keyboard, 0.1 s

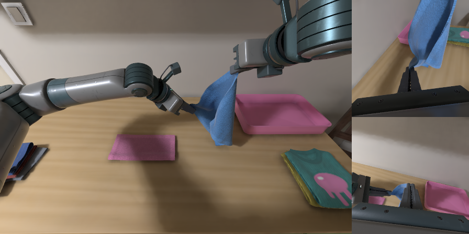R 176 202 431, -10 60 79, 99 -1 13, 3. L 59 382 463, 60 70 39, 52 3 -85, 3. Base. Head 0 42. Camera 1314, 0 67 74, 100 0 0

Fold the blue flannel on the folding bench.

R> d3 f2 s1 q4 x2 L> a3 r5 s3 k1 e1 j1 x3
